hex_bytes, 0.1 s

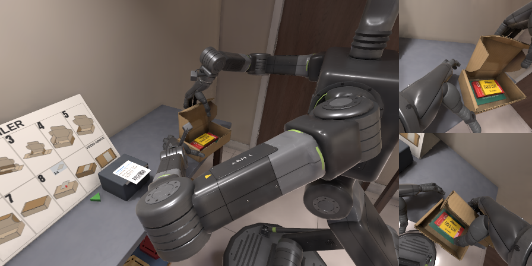R 1 411 774, 23 96 -15, -81 28 52, 82, tips 15 -2 124, 21 95 125, 4 95 125, -12 96 122, -28 96 106. L -38 511 681, 54 57 62, 76 0 -65, 96, tips 15 36 106, 21 -130 107, 4 -130 108, -13 -131 104, -31 -125 83. Base. Camera 1364, 1 55 84, 100 -1 0

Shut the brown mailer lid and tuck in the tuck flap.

800800800800800800264800800800800800800800800800800800800800800800800802838800800800000800800800800800800800800800800800800800800800800800800
